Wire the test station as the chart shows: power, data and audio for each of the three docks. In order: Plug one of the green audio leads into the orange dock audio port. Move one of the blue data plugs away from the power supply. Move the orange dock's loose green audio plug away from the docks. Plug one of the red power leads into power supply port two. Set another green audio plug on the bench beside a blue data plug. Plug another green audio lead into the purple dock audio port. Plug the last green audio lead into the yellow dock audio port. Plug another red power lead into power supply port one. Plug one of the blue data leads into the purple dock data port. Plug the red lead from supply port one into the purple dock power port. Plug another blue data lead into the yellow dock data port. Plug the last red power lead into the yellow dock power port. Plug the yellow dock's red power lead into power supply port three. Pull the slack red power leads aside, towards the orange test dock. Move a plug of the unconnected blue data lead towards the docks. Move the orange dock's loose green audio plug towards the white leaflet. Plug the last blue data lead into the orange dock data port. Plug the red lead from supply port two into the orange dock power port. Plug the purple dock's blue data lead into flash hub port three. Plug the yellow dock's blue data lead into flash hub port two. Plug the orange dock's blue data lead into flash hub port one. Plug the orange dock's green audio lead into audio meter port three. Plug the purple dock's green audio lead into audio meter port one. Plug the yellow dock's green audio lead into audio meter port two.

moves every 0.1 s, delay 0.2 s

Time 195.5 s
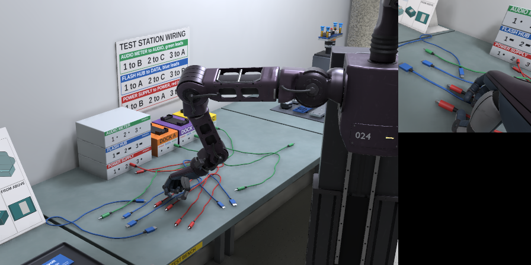C522 R485698595477589461414500551008t515525591i515554592m505536562r492534555l482533549e502600579

R499510498
R500506499
hold
Rt499499500
Ri499500500r500499501
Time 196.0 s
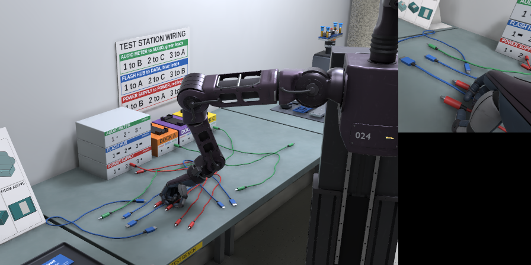C522 R483703594477589460413500549007t515525590i515554591m505536562r492534555l482533549e502605578

hold
hold
Rt500504500i501495500l501499501
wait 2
R502500499t500502500i500495500
Ri500495500
Rt500497500i500495500
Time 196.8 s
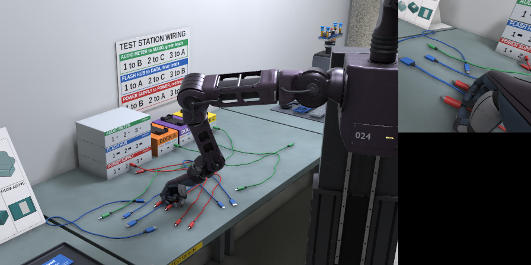C522 R483703594477589460413500550003t515528590i515552592m505536562r492533556l482533550e502605578

Ri501494499
Ri501494499
Ri501494499
Rt500499500i501495499
Ri501495499
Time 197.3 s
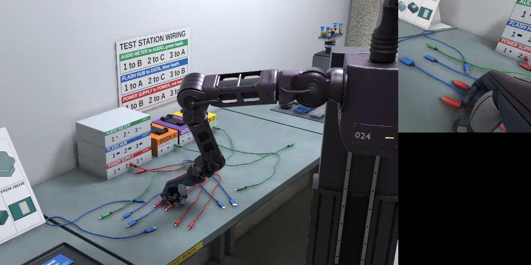C522 R483703594477589460413500550003t515526590i516547592m505536562r492533556l482533550e502605578

Rt500500501i499500500
Rt500503499i500498498m500500499r500501499l500500499
Rt500507498i500495496m500500497r500500497l500500498
Rt500506498i501495497
R500500499t500503499i500497499m500500497l500500498
